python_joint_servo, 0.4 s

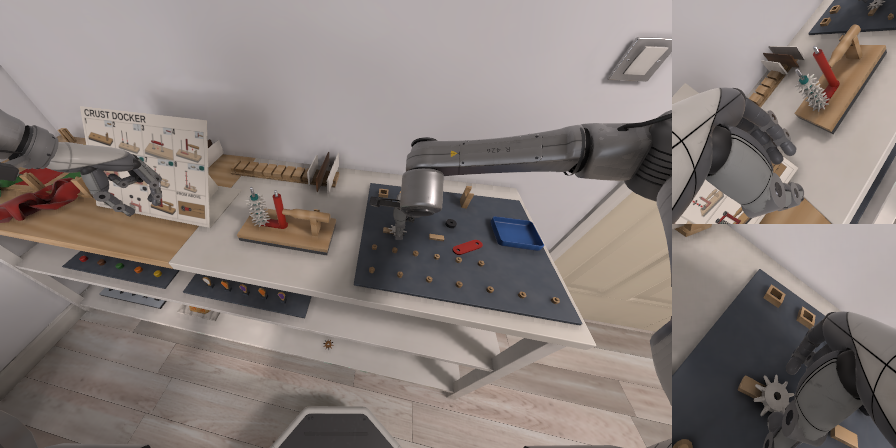R joints 85 57 -89 110 -127 74 -83, 605 -175 37, 0 0 -100, 96 -27 0, 28, tips 15 20 122, 17 82 123, 7 47 80, -11 43 71. L joints 117 107 -126 107 -55 43 145, 511 407 204, 0 0 -100, -78 62 0, 30, tips 15 -28 135, 26 -74 136, 7 -74 135, -11 -44 71. Torso joints 631. Base. Head 0 46. Camera 135 2 531, 70 0 -72, 0 -100 0
right.servo_j([1.478, 0.999, -1.550, 1.926, -2.223, 1.286, -1.451])
right.gripper.move(0.028)
right.move_thumb(0.015, 0.020, 0.122)
right.move_index(0.017, 0.082, 0.123)
right.move_middle(0.007, 0.047, 0.080)
right.move_ring(-0.011, 0.043, 0.071)
left.servo_j([2.039, 1.868, -2.202, 1.874, -0.957, 0.758, 2.525])
left.gripper.move(0.030)
left.move_thumb(0.015, -0.028, 0.135)
left.move_index(0.026, -0.074, 0.136)
left.move_middle(0.007, -0.074, 0.135)
left.move_ring(-0.011, -0.044, 0.071)
torso.move(0.631)
base.move(0.000, 0.000, 0.000)
head.move(0.002, 0.797)

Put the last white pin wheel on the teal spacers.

right.servo_j([1.465, 0.988, -1.555, 1.921, -2.240, 1.282, -1.441])
right.move_thumb(0.014, 0.020, 0.122)
head.move(0.003, 0.797)
